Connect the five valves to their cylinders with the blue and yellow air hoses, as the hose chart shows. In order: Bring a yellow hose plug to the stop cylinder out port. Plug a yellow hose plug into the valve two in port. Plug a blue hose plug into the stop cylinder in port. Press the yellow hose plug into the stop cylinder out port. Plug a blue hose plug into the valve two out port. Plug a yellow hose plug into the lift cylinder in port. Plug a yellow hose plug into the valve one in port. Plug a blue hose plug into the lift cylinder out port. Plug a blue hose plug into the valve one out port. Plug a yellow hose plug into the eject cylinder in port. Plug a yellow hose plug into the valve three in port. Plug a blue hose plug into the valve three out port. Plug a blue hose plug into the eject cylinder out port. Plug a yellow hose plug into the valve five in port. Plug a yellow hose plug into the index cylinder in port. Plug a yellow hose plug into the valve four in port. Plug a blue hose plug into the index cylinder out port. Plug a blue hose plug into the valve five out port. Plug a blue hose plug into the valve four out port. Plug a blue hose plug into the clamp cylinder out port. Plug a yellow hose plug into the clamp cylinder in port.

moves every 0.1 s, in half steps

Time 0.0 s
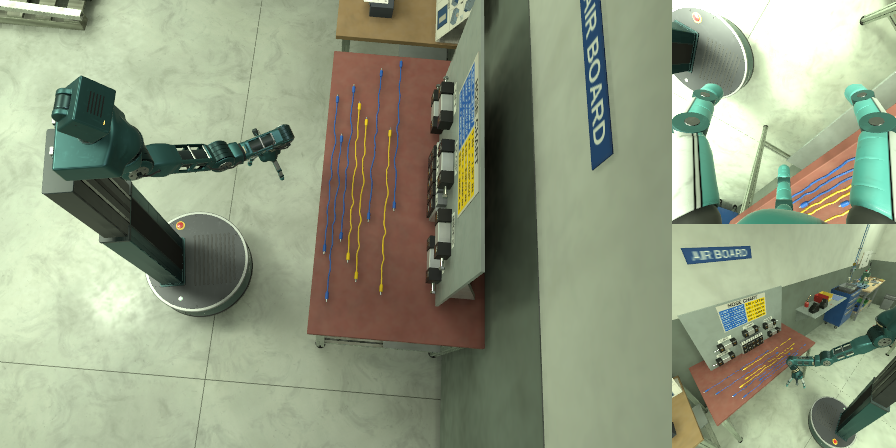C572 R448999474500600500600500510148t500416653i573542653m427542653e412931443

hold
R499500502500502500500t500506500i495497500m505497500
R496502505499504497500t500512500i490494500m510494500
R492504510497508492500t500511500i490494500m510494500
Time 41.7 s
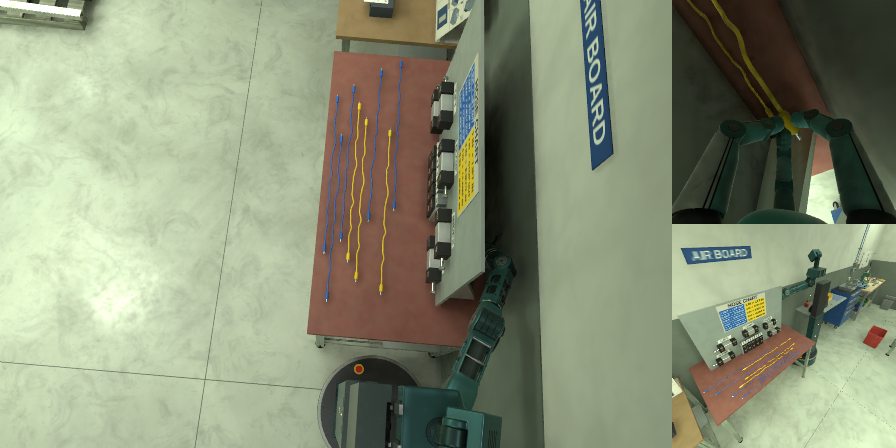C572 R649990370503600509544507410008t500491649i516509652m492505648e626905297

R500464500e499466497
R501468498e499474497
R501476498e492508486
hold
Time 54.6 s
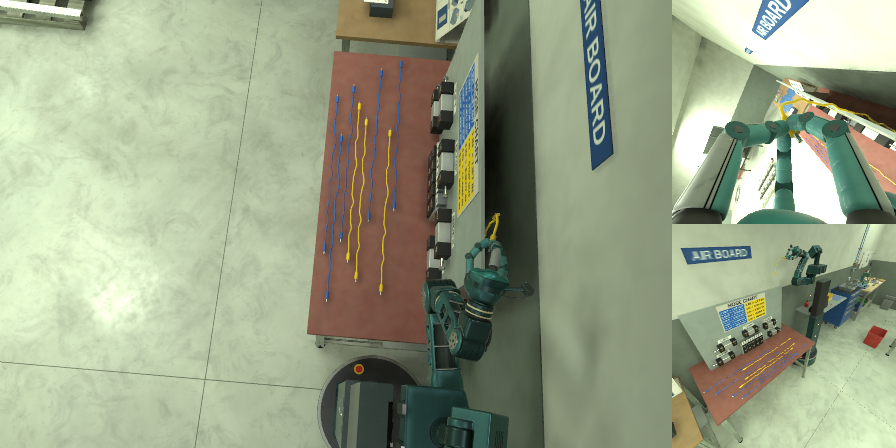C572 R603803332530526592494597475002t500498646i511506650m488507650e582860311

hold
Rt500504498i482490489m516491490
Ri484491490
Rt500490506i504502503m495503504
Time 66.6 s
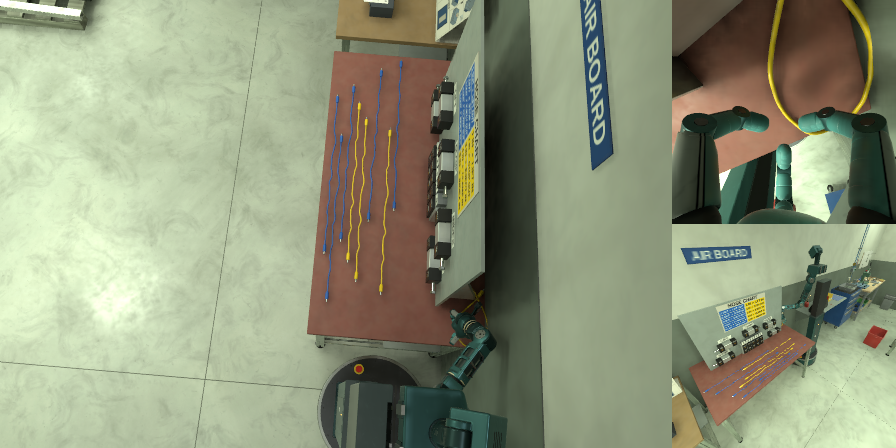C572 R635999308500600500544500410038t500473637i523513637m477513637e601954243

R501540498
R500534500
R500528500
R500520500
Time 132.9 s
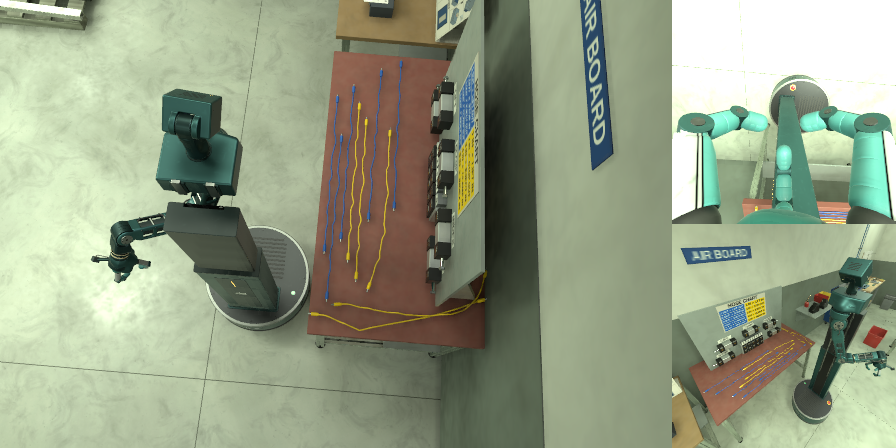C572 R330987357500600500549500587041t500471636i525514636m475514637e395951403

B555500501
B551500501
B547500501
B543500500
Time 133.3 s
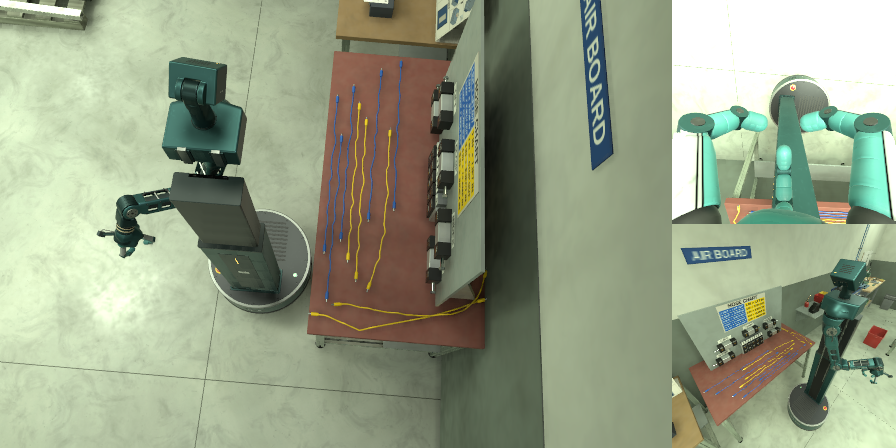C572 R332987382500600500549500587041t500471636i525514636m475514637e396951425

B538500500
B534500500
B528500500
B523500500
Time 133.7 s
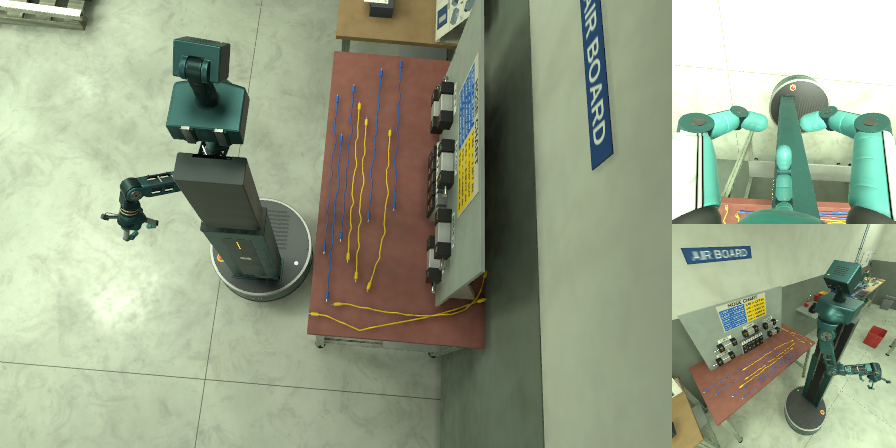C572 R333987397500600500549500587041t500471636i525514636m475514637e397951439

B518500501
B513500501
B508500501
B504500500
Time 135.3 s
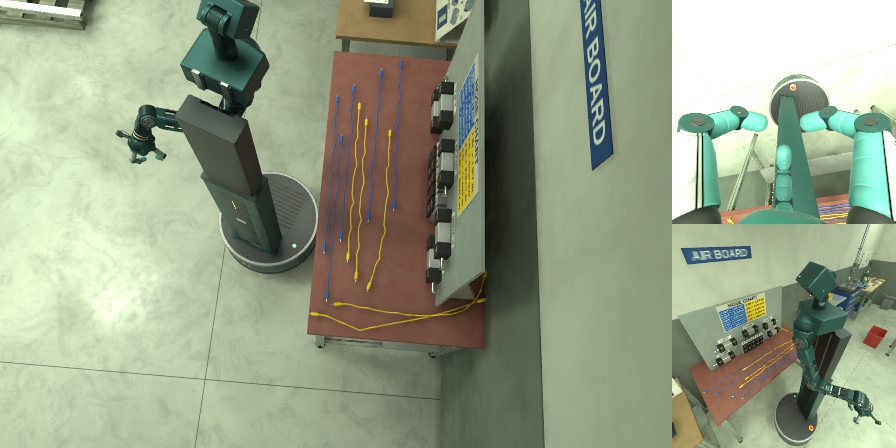C572 R335987474500600500579500562041t500471636i525514636m475514637e411951488

B551496415
B551496416
B551496416
B549496418
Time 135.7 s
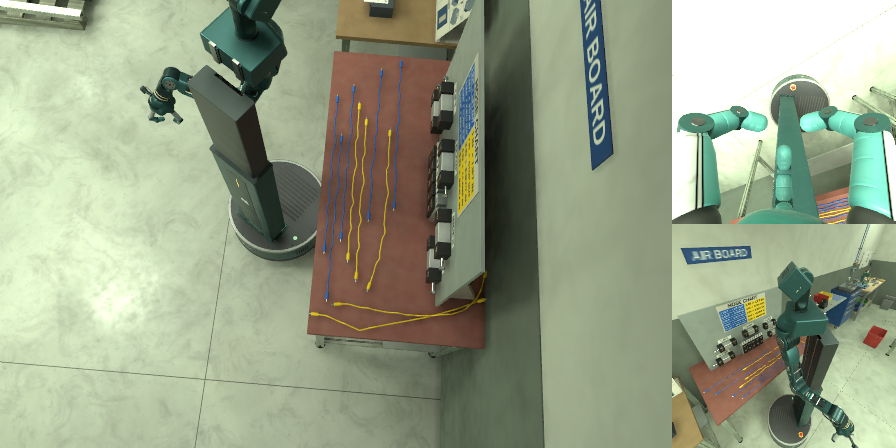C572 R350987516500600500592500540041t500471636i525514636m475514637e428951511

B547496422
B545496427
B542497433
B537497440
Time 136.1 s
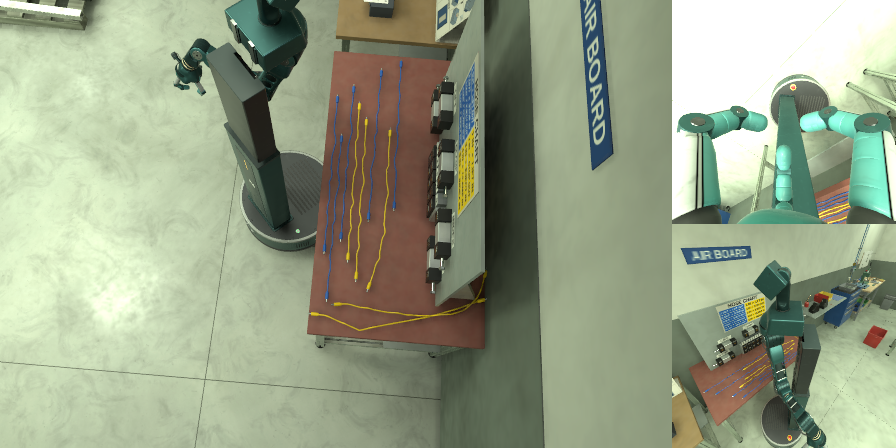C572 R370987546500600500598500521041t500471636i525514636m475514637e447951527

B533497446
B529498455
R497500497 B524498464
B517499473
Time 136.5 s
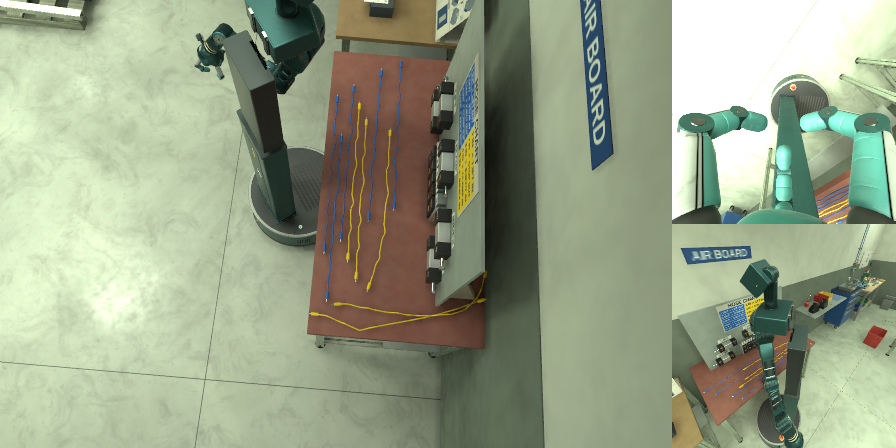C572 R391987567500600500600500505041t500471636i525514636m475514637e461951535

B511499481
B506499490
R495502496
hold
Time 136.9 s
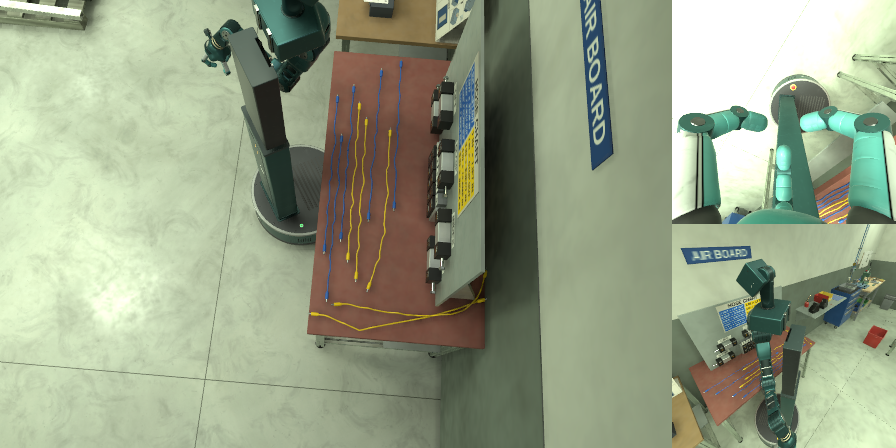C572 R396987571500600500600500501041t500471636i525514636m475514637e465951536

hold
hold
hold
R508502507 B500500500
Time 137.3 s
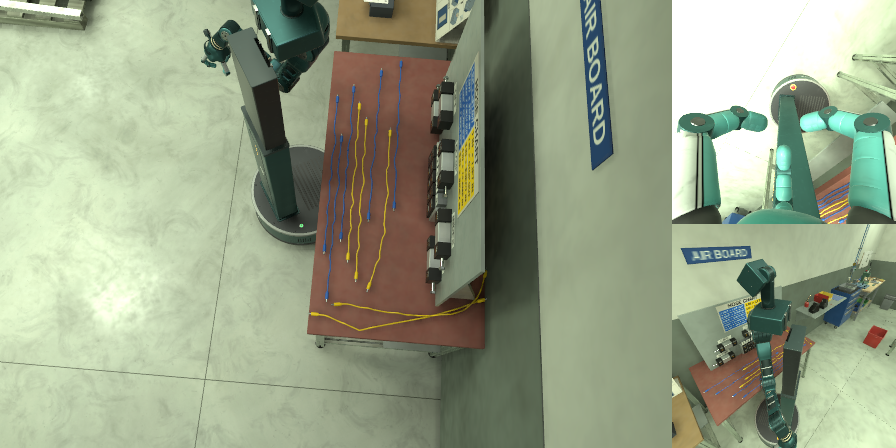C572 R395987571500600500600500501041t500471636i525514636m475514637e465951536

R518504515498504499500
R534506533496506500500
R549510549496508500500
R566512560495512502500
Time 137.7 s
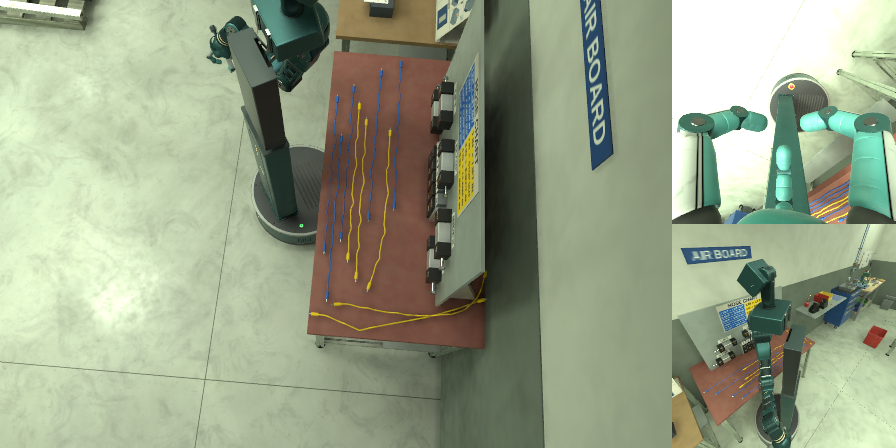C572 R402988577500600498600500498041t500471636i525514636m475514637e468952538

R578512565494514504500
R588510567494514504500
R592510562494514504500
R591512557496516505500
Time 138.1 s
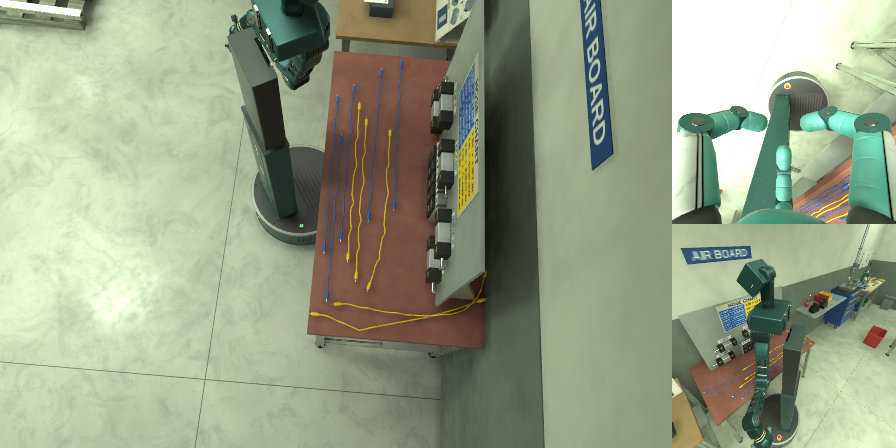C572 R419991591496600493599504487041t500471636i525514636m475514637e475953540

R593512554498516506500
R597510549497516507500
R599504543499518508500
R599500537501518509500
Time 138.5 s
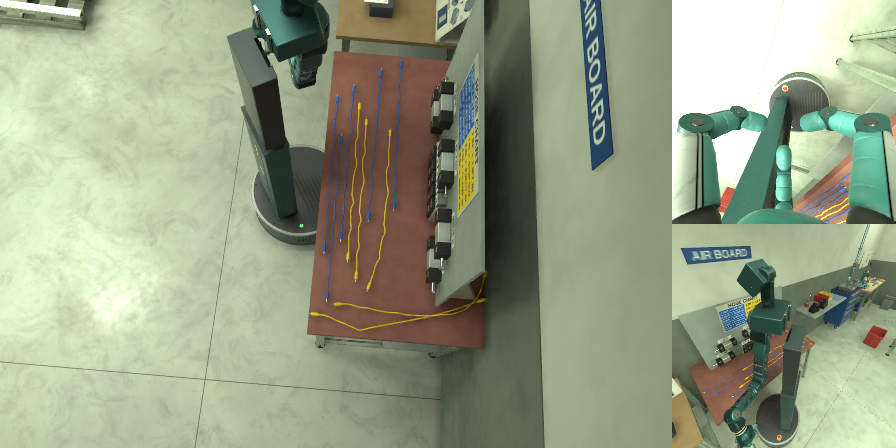C572 R439993601489599492596509475041t500471636i525514636m475514637e482954541

R597500532503518510500
R599502528505518510500
R602502525506520511500
R604500519507520509500
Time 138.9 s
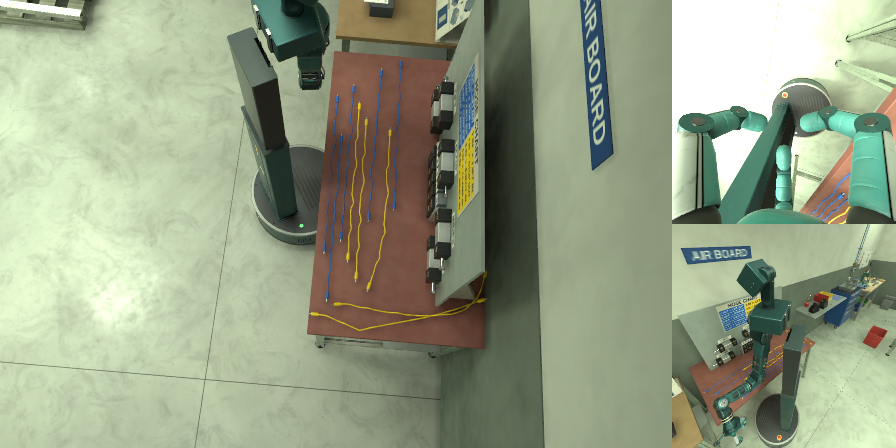C572 R457993607480598496592517464041t500471636i525514636m475514637e489955539

R607496516509520510500
R607494512512522509500
R607496506514522508500
R607492497514522508500
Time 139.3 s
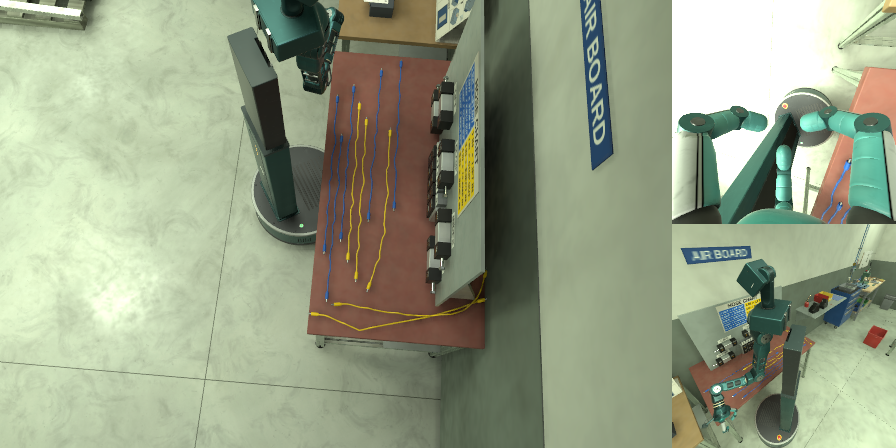C572 R483992611472596509582529451041t500471636i525514636m475514637e494955535

R605488490514522508500
R605486485517524505500
R605486483518524503500
R606486477518524503500
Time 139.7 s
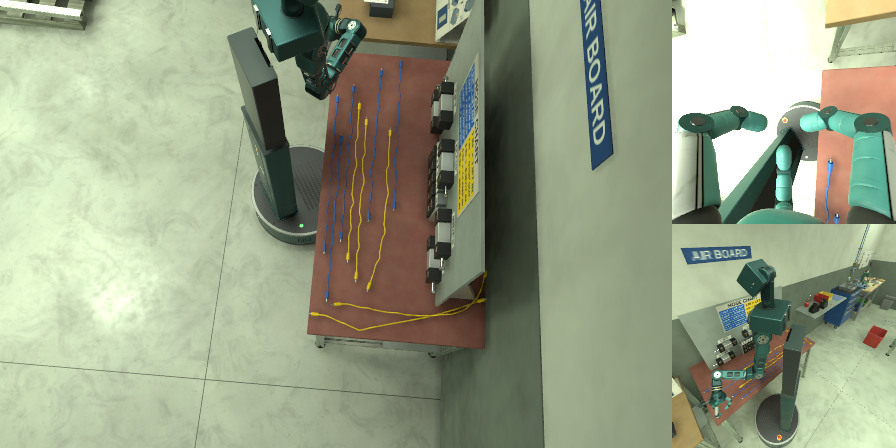C572 R505989609470592526571540442041t500471636i525514636m475514637e497956531

R603486472521524502500
R599484466522526500500
R594482462520526497500
R590480456521526495500
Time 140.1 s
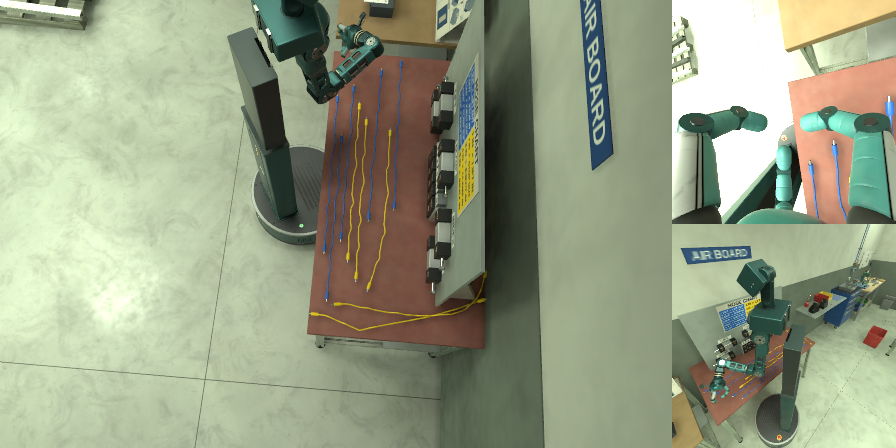C572 R527985603476586545559550437041t500471636i525514636m475514637e499956527

R586480450522526494500
R585480447521526491500
R586476446521526491500
R582472440521528489500
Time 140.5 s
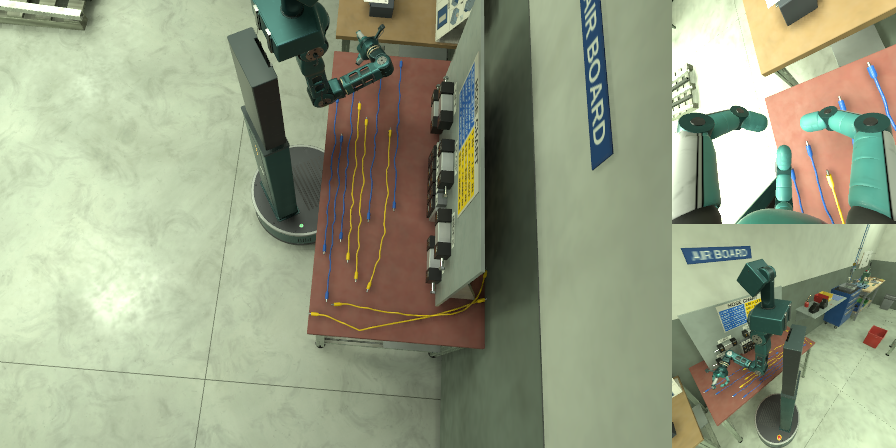C572 R546980592490578562550558436041t500471636i525514636m475514637e499956523

R576472433520528488500
R568472430518528486500
R563472428517528483500
R558470424517528483500
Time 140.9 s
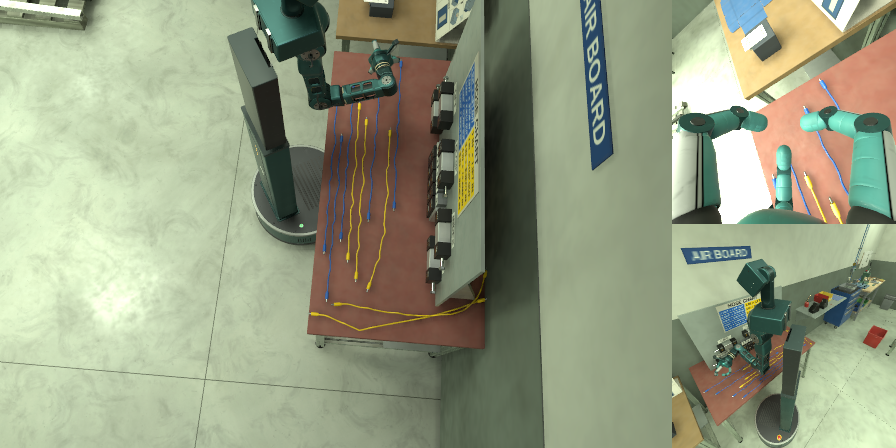C572 R560974580508569572543563435041t500471636i525514636m475514637e497956520

R558468418515528482500
R554468416514528482500
R549468414514528480500
R543468414512528479500
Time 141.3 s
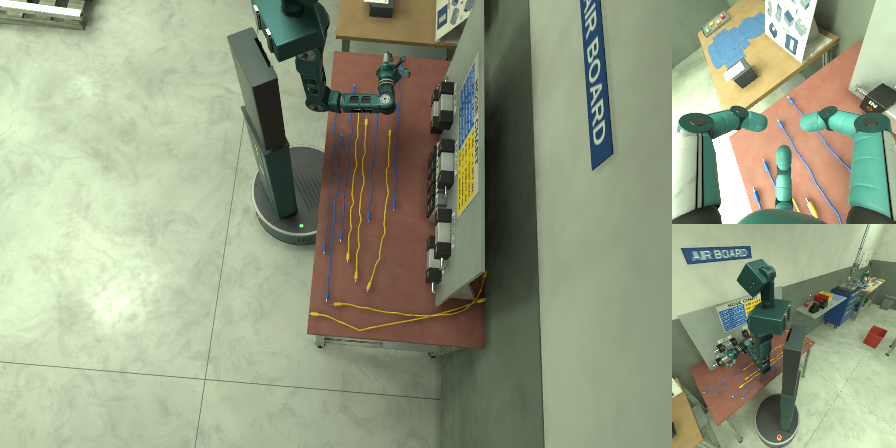C572 R574966560534555576538566435041t500471636i525514636m475514637e496956518

R536466413512528479500
R531466411511528478500
R527468410509528478500
R520470416506526479500
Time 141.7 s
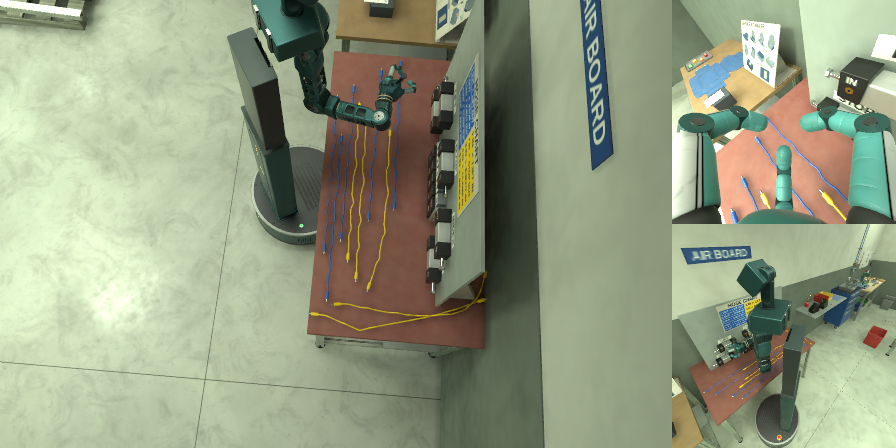C572 R581958541557542571535566433041t500471636i525514636m475514637e496956517

R515472424505524483500
R510480446503518488500
R506488468503510493500
R503494486501504496500
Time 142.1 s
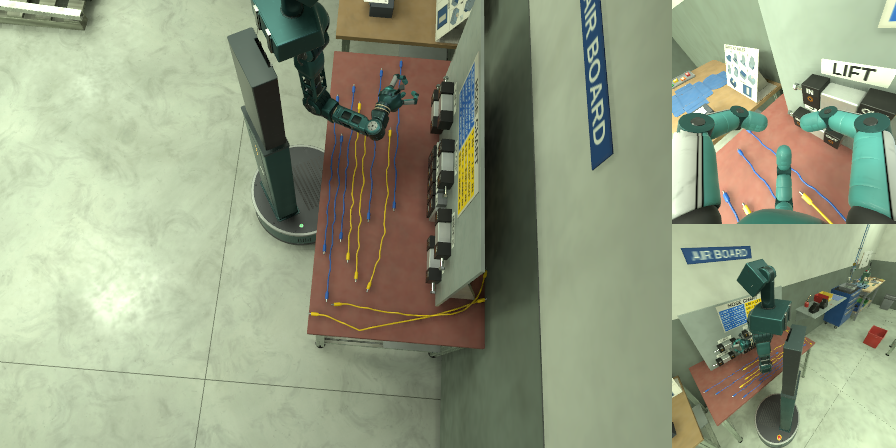C572 R584954528569534564532564431041t500471636i525514636m475514637e495956516

hold
R500500500
hold
hold
R501496492501504498500
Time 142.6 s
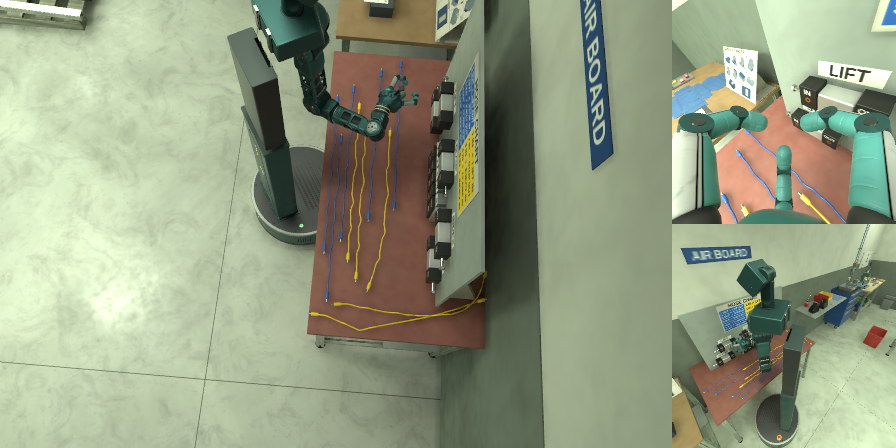C572 R584953527570533563532564431041t500471636i525514636m475514637e495956516

R502492479500508494500
R499484459503512488500
R494478440502518484500
R491472424501524481500
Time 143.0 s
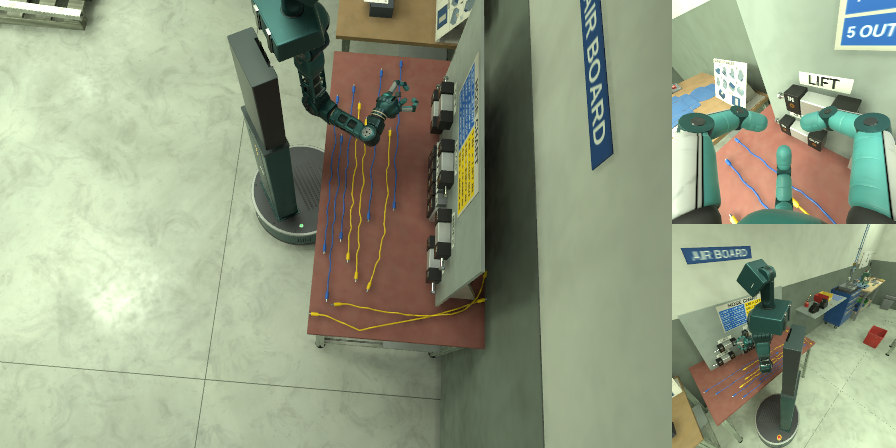C572 R584949517579525555531562428041t500471636i525514636m475514637e494956515

R491468415502528479500
R488464411501528477500
R484464410500528478500
R479464410498530478500
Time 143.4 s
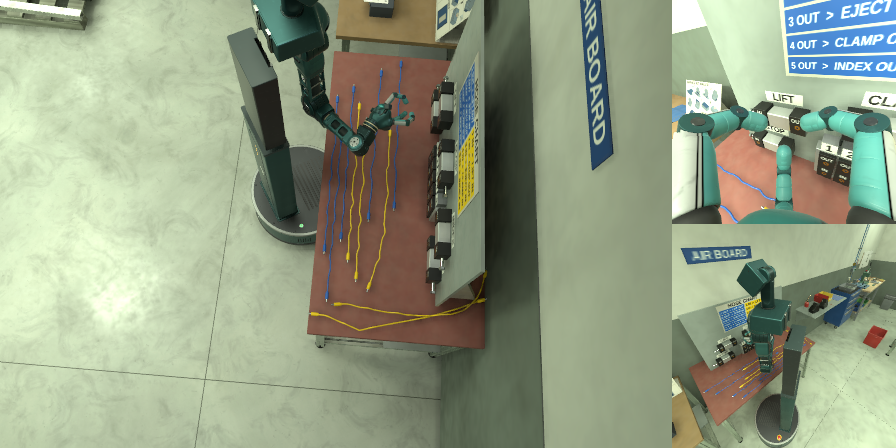C572 R581942498592511538525558423041t500471636i525514636m475514637e493956514

R473464414498530478500
R466462416496530477500
R461462418495528479500
R462468427495526481500
